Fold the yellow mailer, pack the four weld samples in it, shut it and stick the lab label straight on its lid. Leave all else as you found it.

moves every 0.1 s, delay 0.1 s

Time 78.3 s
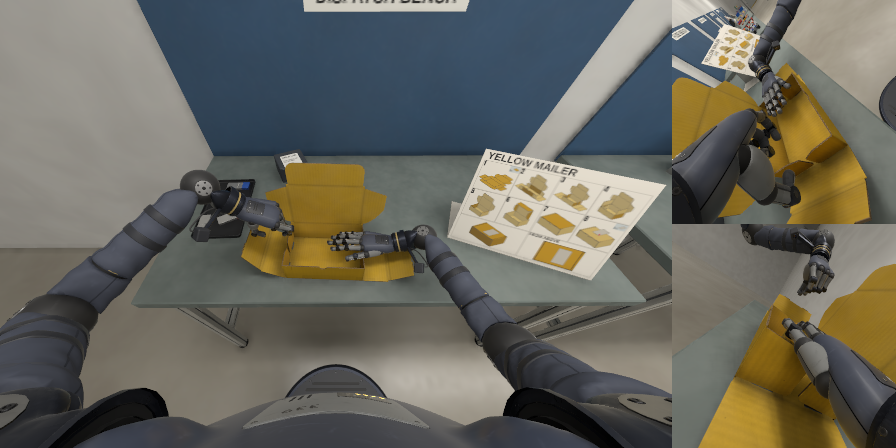C552 R514658338446584491416447509030t556603576i526643597m504653602r482645597l461622587e585621271 L455623339511599509401511501031t516485609i516421609m506456574r490460566l478460559e386594273 E500552

R500509499t501500499l499502496 L475474505492500485500t500507510i500496509
L472483504494500484500t500504506i500495508
Rl499502496 L467495503496501483500t500507509i500496509
Rl499502496 L464504503498501483500t500503505i500496505
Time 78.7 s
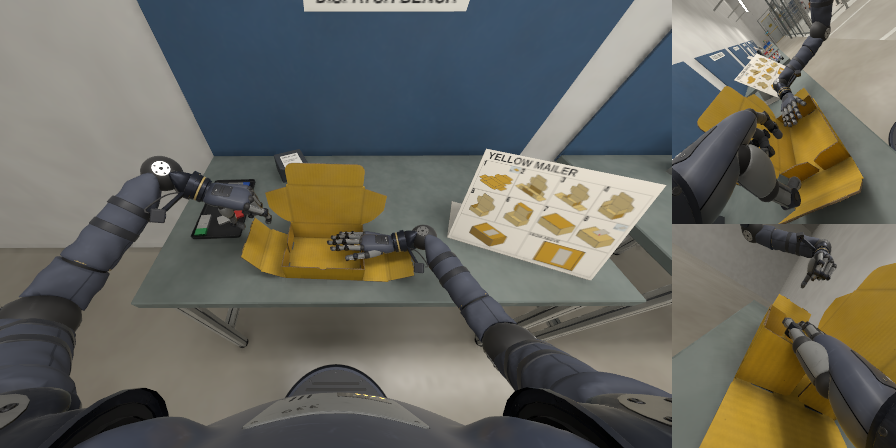C552 R514658338446583491416446510029t556604574i526643597m504653602r482645597l461622586e585621271 L443615340536593501407536500043t515492618i515413621m506456574r490460566l479461560e383593269 E500552

Rl499502496 L463509504499500484500t500504506i500495505
Rl499502495 L463511504499500484500t500504503
Rt500500501l499502495 L463512503499500483500t502505502i500496502
Rl498502494 L468511503499500485500t502504500
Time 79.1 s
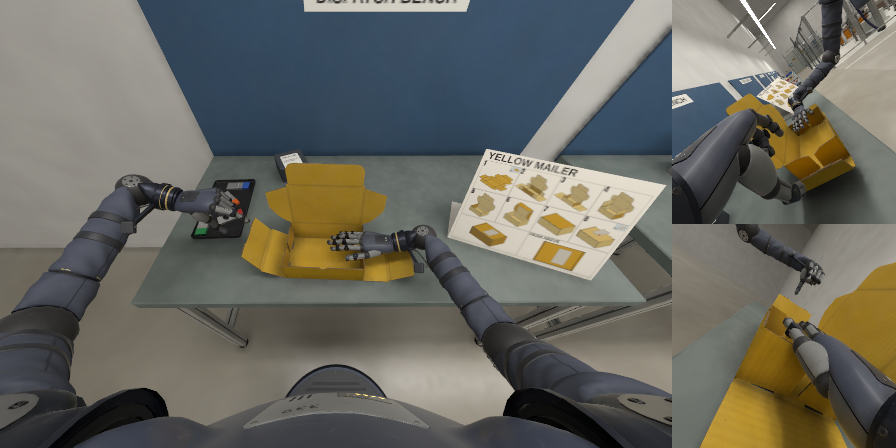C552 R514658338446583491416446510029t556604574i526643597m504653602r482645597l460623585e585621270 L427618340559581501419559500051t516498624i515407625m506456574r490460566l479461560e384596267 E500552

L483506502499500492500t500503500
Rt501499500l499501495 Lt498501500
R501508499t501500500l500501496
Rl500501498
